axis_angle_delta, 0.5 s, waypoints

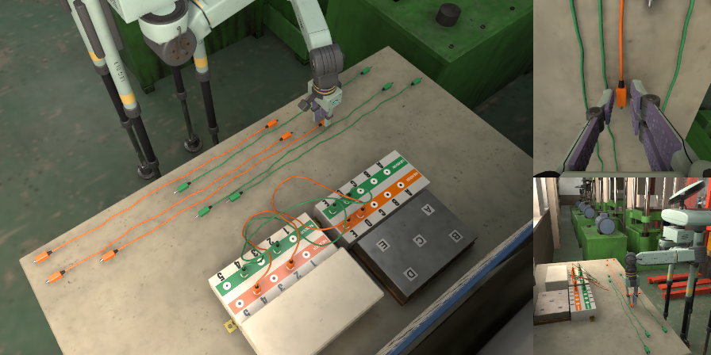R 584 274 34, 0 14 -99, -100 0 0, 21. Base. Camera 1114 -344 1009, -41 32 -86, 60 80 1

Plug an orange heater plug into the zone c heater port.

position: 0.0 0.0 -1.1; rotation: 0.22 -0.97 -0.05 0.1
